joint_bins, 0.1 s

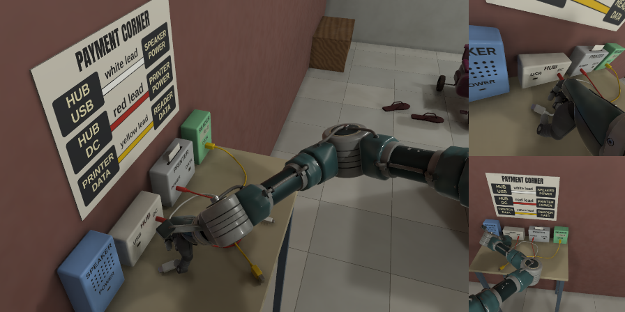R joints 69 28 -82 96 31 -84 114, 628 -22 28, 21 27 -94, 79 -62 0, 19, tips 17 24 106, 17 71 108, 6 43 74, -10 40 66, -21 39 59. Torso joints 678. Base. Camera 286 395 702, 34 -72 -61, -90 -43 0

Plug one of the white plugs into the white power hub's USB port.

125 127 127 125 125 131 129 49 128 128 128 128 128 128 128 128 128 128 128 128 128 128 128 128 128 128 128
